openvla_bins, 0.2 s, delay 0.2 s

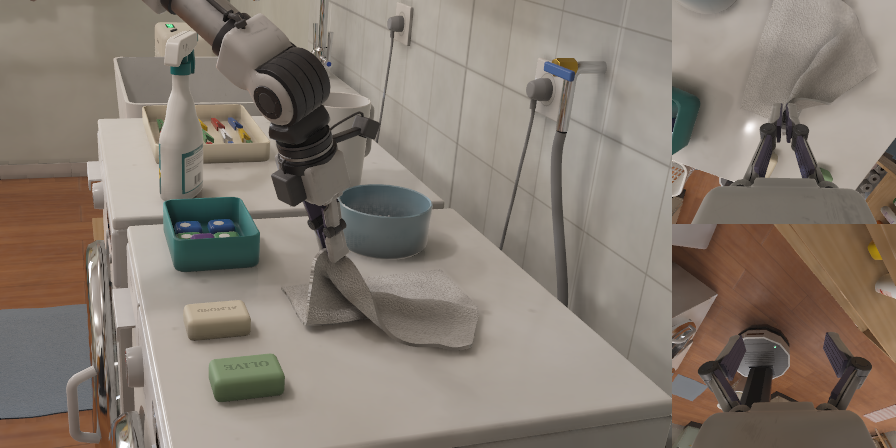R -290 411 253, -6 93 37, -47 30 -83, 96. L -4 27 1026, 21 80 56, 64 31 -70, 4. Camera 502, 6 -93 -37

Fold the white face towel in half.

128 128 128 128 128 128 255 123 139 143 129 99 115 16
